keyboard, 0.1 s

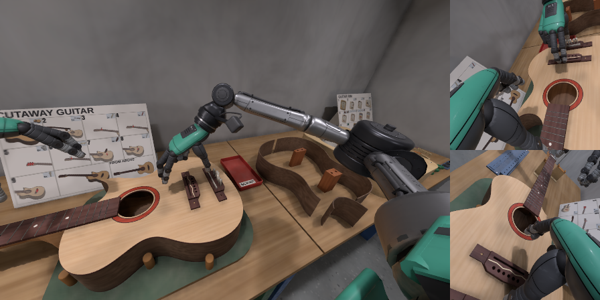R -86 279 314, 0 100 0, -92 0 -39, 96, tips 15 -12 123, 23 105 124, 6 106 126, -10 40 66, -21 39 59. L -327 204 215, 27 96 7, -50 20 -84, 96, tips 15 12 123, 21 -106 124, 4 -106 125, -13 -107 122, -28 -104 102. Base. Camera 1306, 3 53 85, 100 -6 0

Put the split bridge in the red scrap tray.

-
